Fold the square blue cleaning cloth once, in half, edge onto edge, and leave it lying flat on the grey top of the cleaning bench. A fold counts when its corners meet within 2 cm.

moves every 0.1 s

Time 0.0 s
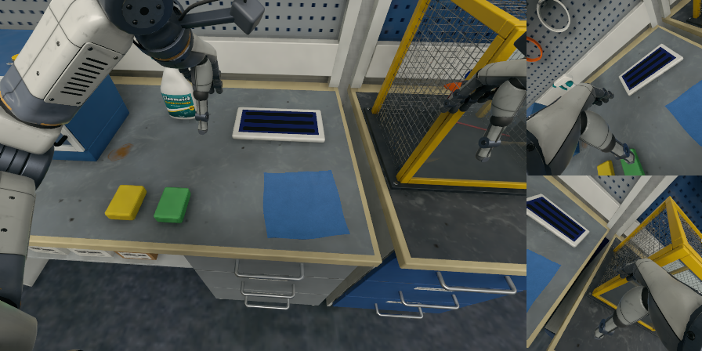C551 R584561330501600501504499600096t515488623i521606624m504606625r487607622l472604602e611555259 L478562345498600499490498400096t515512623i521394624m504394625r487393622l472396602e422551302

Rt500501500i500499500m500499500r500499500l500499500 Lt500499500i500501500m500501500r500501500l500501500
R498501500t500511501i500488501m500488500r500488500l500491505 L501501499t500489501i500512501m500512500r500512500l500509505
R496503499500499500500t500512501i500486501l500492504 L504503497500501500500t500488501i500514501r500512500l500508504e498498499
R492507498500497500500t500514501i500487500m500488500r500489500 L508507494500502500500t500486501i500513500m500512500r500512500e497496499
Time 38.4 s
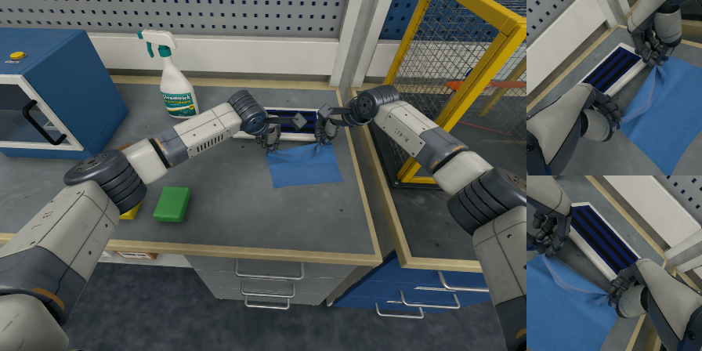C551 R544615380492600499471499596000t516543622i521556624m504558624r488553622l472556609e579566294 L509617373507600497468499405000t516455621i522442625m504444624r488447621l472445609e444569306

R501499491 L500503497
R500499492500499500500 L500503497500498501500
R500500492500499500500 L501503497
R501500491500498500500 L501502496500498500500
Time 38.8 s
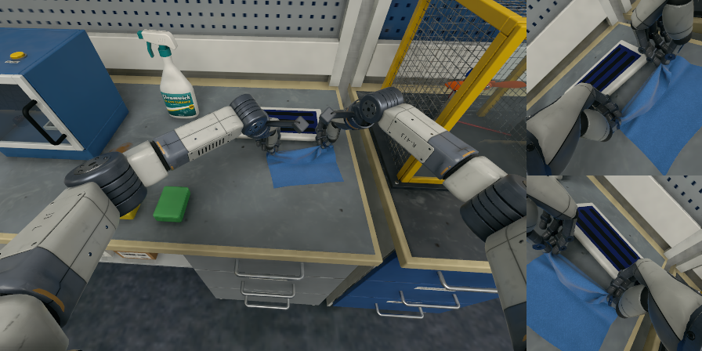C551 R544614376492600499470499595000t516543622i521556624m504558624r488553622l472556609e583567291 L509618371506600497470499404000t516455621i522442625m504444624r488447621l472445609e444570306

R501500490500498500500 L501502495500498500500
R501500490500498500500 L501501494500497501500
R501501490500497500500 L501501493500497501500
R501502490500497500500 L501501493500497501500
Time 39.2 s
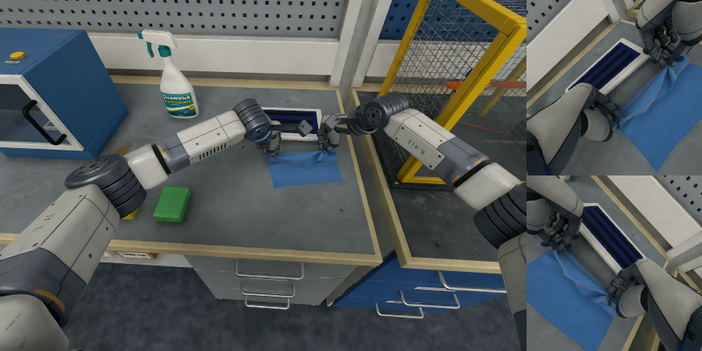C551 R544614372493600499467499594000t516543622i521556624m504558624r488553622l472556609e587567288 L509619369505600497474499403000t516455621i522442625m504444624r488447621l472445609e443571305

R501502490500498500500 L500502494500497501500
R501503490500498500500 L501501494500497500500
R501504490500497500500 L501502493500497500500
R501504490500497500500 L501503493500497501500
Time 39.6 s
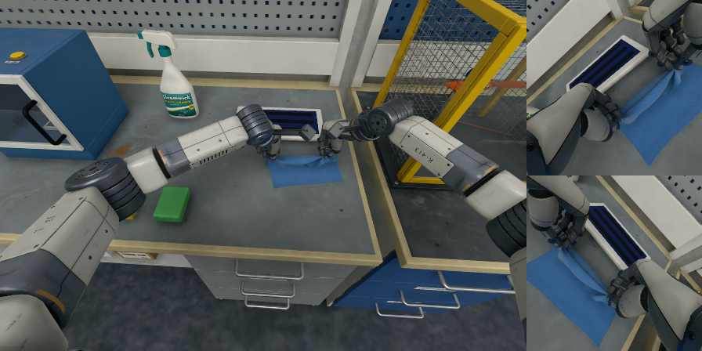C551 R545616367493600499463498593000t516543622i521556624m504558624r488553622l472556609e590568285 L509619366505600498479499402000t516455621i522442625m504444624r488447621l472445609e443572305

R501505491500497500500 L501503494500497501500
R501506492 L501503495500497501500
R501506494500498499500 L501504496500497500500
R500505496500498499500 L501504497500498500500
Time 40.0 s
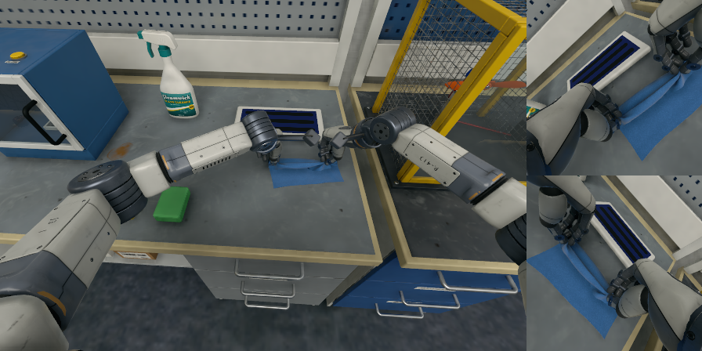C551 R545618364493600499460498592000t516543622i521556624m504558624r488553622l472556609e592569283 L510621364504600498483499401000t516455621i522442625m504444624r488447621l472445609e443573304

R500505499500498500500 L500503499500498501500
R500505500 L500503500500498501500
R500505501500499500500 L500503501
R500505501500499500500e499496502 L500504501500499500500
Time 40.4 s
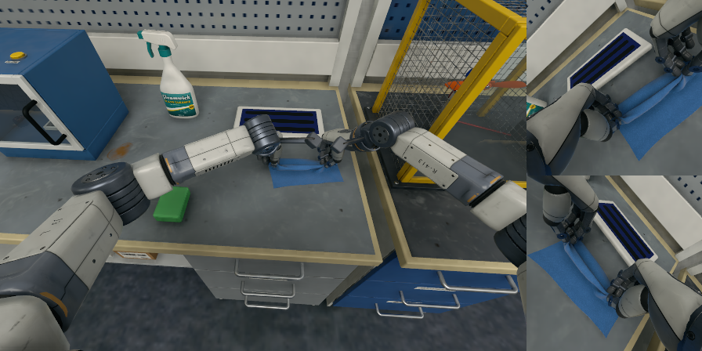C551 R545620364494600499458499591000t516543622i521556624m504558624r488553622l472556609e592570283 L510622364503600498486498401000t516455621i522442625m504444624r488447621l472445609e444574304

R500505502500499500500e500491504 L500504502500499500500
R501503502
R501502501
L501500500
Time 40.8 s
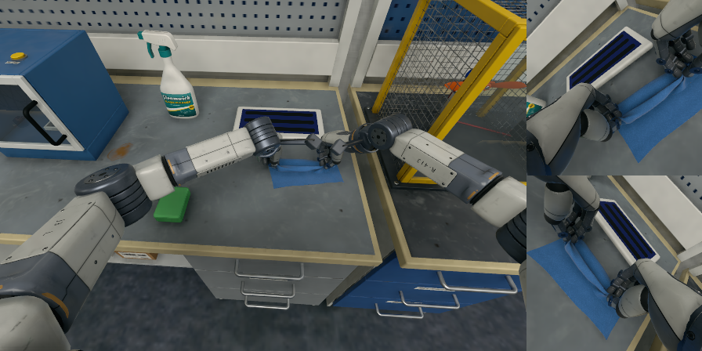C551 R545622364494600499457499590000t516543622i521556624m504558624r488553622l472556609e592568284 L510624364503600498487498401000t516455621i522442625m504444624r488447621l472445609e445574304

hold
hold
hold
R500498503e499494503 L499499501
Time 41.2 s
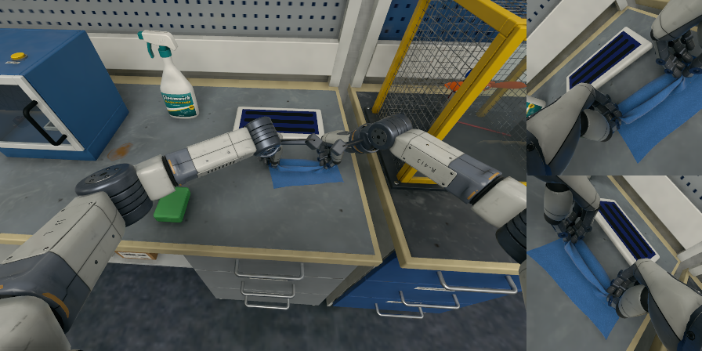C551 R545622364494600499457499590000t516543622i521556624m504558624r488553622l472556609e592568284 L510624364503600498487498401000t516455621i522442625m504444624r488447621l472445609e445574304

R500497506500501500500 L499499501500501500500
R500497507 L499499501500502500500
R500498505500502500500 L499500501500502500500
R500498505500503500500 L500499501500503499500
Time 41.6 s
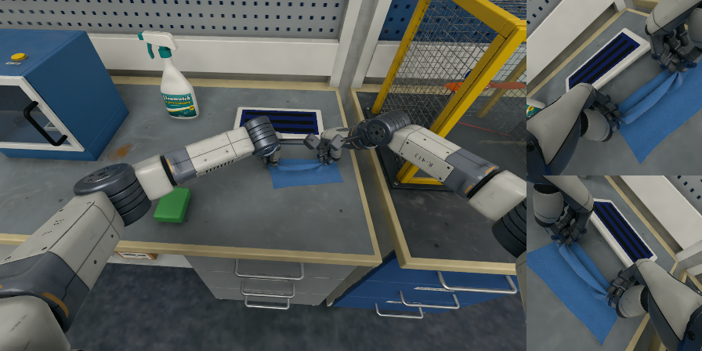C551 R545621367493600499459498591000t516543622i521556624m504558624r488553622l472556609e590567285 L510624365503600498484498401000t516455621i522442625m504444624r488447621l472445609e445574304

R500499506500503499500 L500499501500503499500
R500500506500503499500 L499500501500503499500
R500500505500503500500 L499501501500503500500
R500501505500502500500 L499501501500503500500
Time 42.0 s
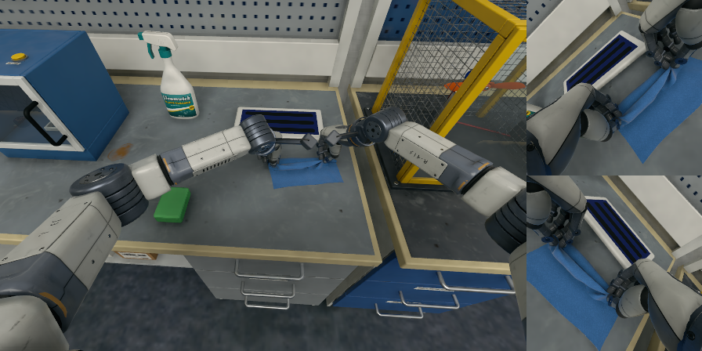C551 R545621369494600499463499593000t516543622i521556624m504558624r488553622l472556609e589566287 L510624365504600498479499402000t516455621i522442625m504444624r488447621l472445609e444574304

R500501505500502500500 L499501502500503499500
R499502506 L499501502
R499503505500501500500 L500502501500501500500
R500502503
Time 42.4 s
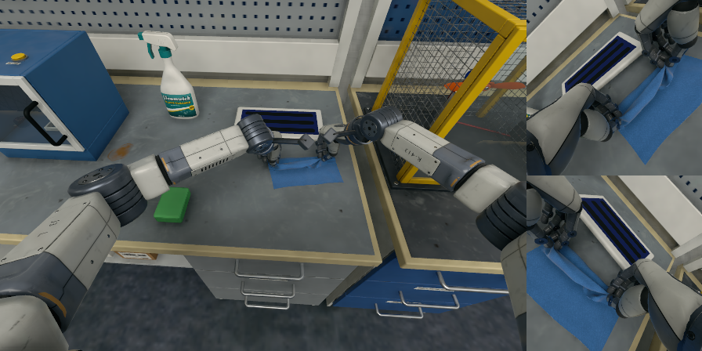C551 R545622372494600499465499594000t516543622i521556624m504558624r488553622l472556609e587567289 L510624366505600498477499403000t516455621i522442625m504444624r488447621l472445609e443574304

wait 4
R500501500
R500503500 L500501500
R500503500 L500502500
R500502500 L500503500
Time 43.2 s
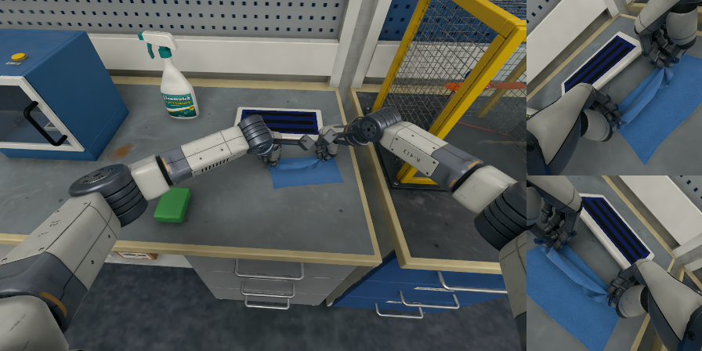C551 R545623372494600499465499594000t516543622i521556624m504558624r488553622l472556609e586567289 L510625366505600498477499403000t516455621i522442625m504444624r488447621l472445609e443574304

R500502500
R500502500 L500502500
hold
hold
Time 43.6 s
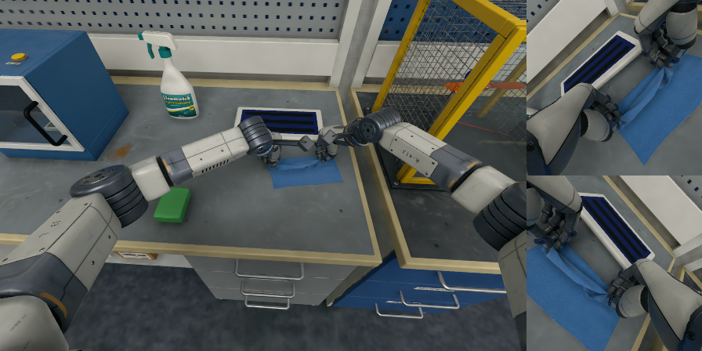C551 R545623372494600499465499594000t516543622i521556624m504558624r488553622l472556609e586567289 L510625366505600498477499403000t516455621i522442625m504444624r488447621l472445609e443574304

hold
R501501499t500504499i500496499r500501500l500501500 L500500498500498500500t500497499i499506498m500501500r500499500l500499500
R502501497501499500500t500497501i499500500m500501500r500505500l500504500 L500500497500495500500t500504501i499501499m500498500r500496500l500495500
R501500497t499491502i500504501m500503501r500508500l500507500 L500501497501496500500t499511503i499498500m500496501r500493500l500494500
R501500498501499500500t499490502i500505501l500506500 Lt500512503i500496500m500496501r500493500l500493500
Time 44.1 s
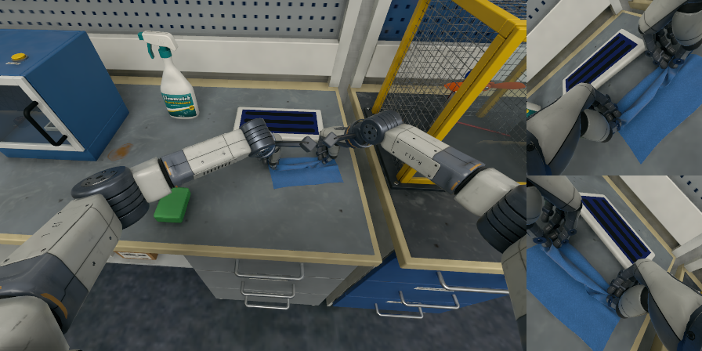C551 R545623371494600500464498593004t515540623i521557625m504559625r488558622l472560609e587567288 L510625365505600498481499402002t515459623i521443625m504442624r488443621l472441609e444575303

R500500500m499503501 Lt500509502
Rm500501500
Lm500498500
Lt499502500
hold
R500500500t500497500i500502500m500503500r500503500l500503500 Lt499505500i500498500m500497500r500497500l500497500
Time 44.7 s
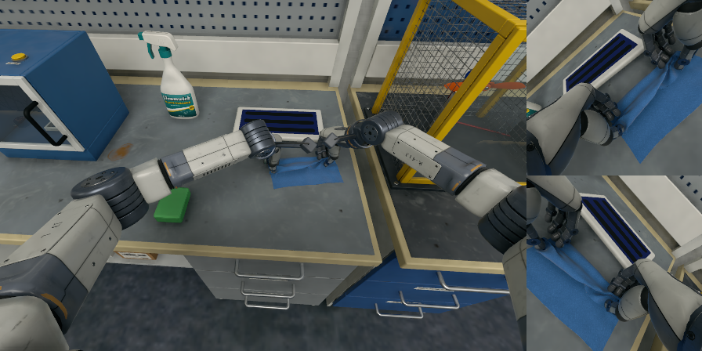C551 R545623371494600500464498593014t515533624i521561625m504561625r488561622l472563609e587568288 L510625365505600499481500402014t515468624i521439625m504439625r488439621l472437609e443575303

R501500498500499500500t500495500i500505500m500505500r500506500l500506500 L500500498500498500500t500507500i500495500m500495500r500495500l500494500
R502501496r500505500 L500501496500495500500t500508500
R502502497500499500500 L500501496500495500500
R500502498 L500502498
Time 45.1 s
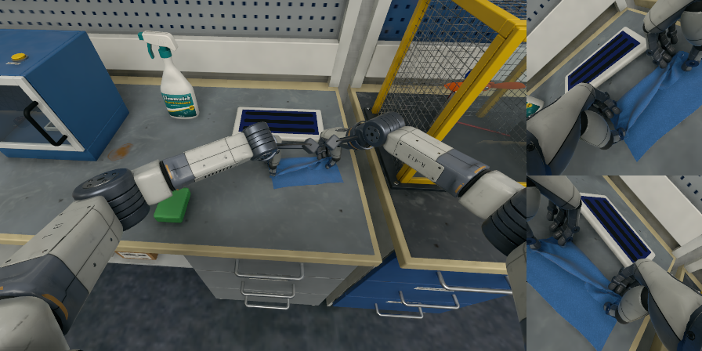C551 R546624370494600500462497593023t515528624i521566625m504566625r488567622l472569609e588568287 L510625364505600499487500401026t515475624i521434625m504434625r488434621l472431609e444576303

hold
Lt500495500i500501500m500501500r500505500l500505500
R500502500m499500500 Lt501489498i500504499m500502499
Lt501485496i500506498m500503499
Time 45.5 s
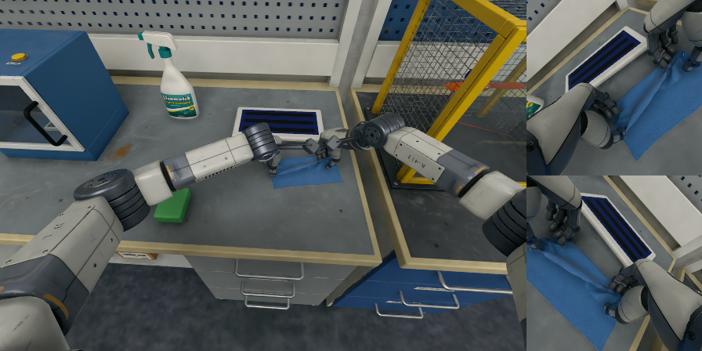C551 R546624370494600500462497593024t515528624i521566625m504566625r488567622l472569609e588568287 L510626364505600499487500401022t515471624i521435625m504434625r487437621l472435609e444576303

Lt501489497i500505499l501502500
Lt500497500i500501500r500501500
Lt500502502l500501500
Lt499504502m500501501r500502500l500502500
Lt499504501i500499501l500502500
Lr500502500l500502500
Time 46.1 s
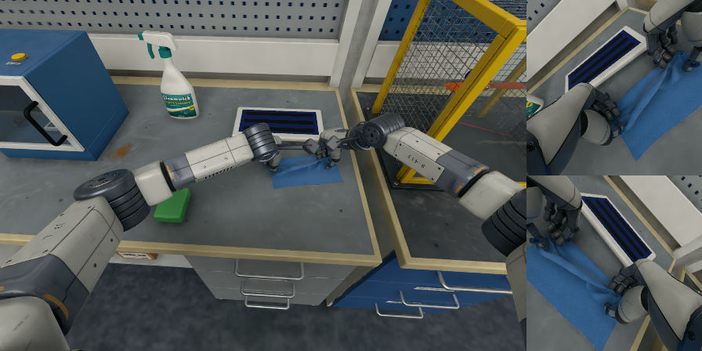C551 R545624370494600500462497593024t515528624i521566625m504566625r488567622l472569609e588568287 L510626364505600499487500401012t516464623i521439624m504436624r488440621l472438609e444576303

R502501499500499500500t500495501i500506500m500506501r500505500l500505500 L501501499499498500500t500503501i500499501r500501500
R504501497500498500500i500507500m500507501 L501501496499494500500t500506501i500497500m500497500r500496501l500496500
R505501496500498501500t500495500i500507499m501507500 L502501495500492500500t500509501i500493500m500494500r500490500l500491500
R503502498t500496500i500504500m501505500 Lt500510501i500492501m500493501r500490500l500488500
